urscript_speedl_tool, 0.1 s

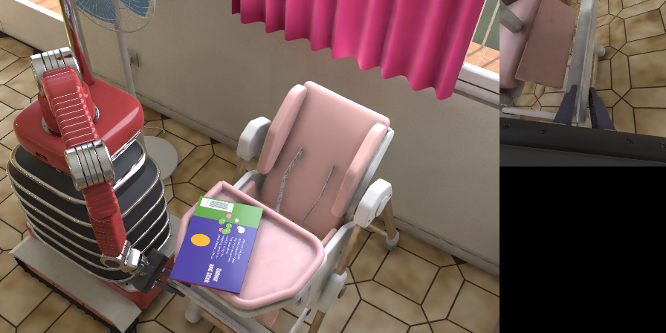R -203 1669 954, 69 73 -3, -53 47 -70, 25. Camera 2092, 1 75 67, 100 -1 0

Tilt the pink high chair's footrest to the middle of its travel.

speedl(in_tool([0.005, -0.004, 0.001, 0.00, 0.00, 0.00]), a=5)
rq_move(255)
